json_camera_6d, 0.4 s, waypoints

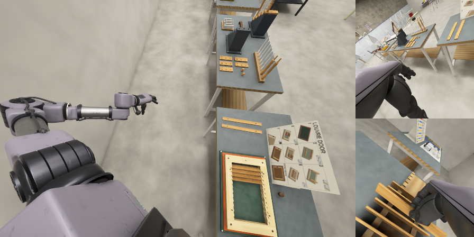R 406 816 585, 1 28 96, -13 95 -27, 0, tips 15 39 124, 21 54 125, 5 54 125, -12 41 57, -27 39 53. L -188 -74 790, 0 40 92, -67 68 -30, 96, tips 15 12 123, 26 -105 124, 5 -106 125, -16 -106 122, -40 -102 103. Base. Camera 954, 0 -40 -92
{"right": {"position": [0.406, 0.816, 0.585], "rotation": [0.992, 0.118, -0.048, -0.127, 0.954, -0.272], "gripper": 0.000, "thumb": [0.015, 0.039, 0.124], "index": [0.021, 0.054, 0.125], "middle": [0.005, 0.054, 0.125], "ring": [-0.012, 0.041, 0.057], "little": [-0.027, 0.039, 0.053]}, "left": {"position": [-0.188, -0.074, 0.790], "rotation": [0.740, 0.616, -0.269, -0.673, 0.678, -0.296], "gripper": 0.096, "thumb": [0.015, 0.012, 0.123], "index": [0.026, -0.105, 0.124], "middle": [0.005, -0.106, 0.125], "ring": [-0.016, -0.106, 0.122], "little": [-0.040, -0.102, 0.103]}, "base": [0.000, 0.000, 0.000]}

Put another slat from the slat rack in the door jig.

{"right": {"position": [0.424, 0.727, 0.624], "rotation": [0.992, 0.116, -0.042, -0.119, 0.989, -0.089], "gripper": 0.000, "thumb": [0.019, 0.068, 0.111], "index": [0.020, 0.038, 0.118], "middle": [0.005, 0.040, 0.117], "ring": [-0.012, 0.041, 0.056], "little": [-0.027, 0.039, 0.052]}, "left": {"position": [-0.188, -0.074, 0.790], "rotation": [0.740, 0.616, -0.269, -0.673, 0.678, -0.296], "gripper": 0.096, "thumb": [0.015, 0.012, 0.123], "index": [0.026, -0.105, 0.124], "middle": [0.005, -0.106, 0.125], "ring": [-0.016, -0.106, 0.122], "little": [-0.040, -0.102, 0.103]}, "base": [0.000, 0.000, -0.001]}
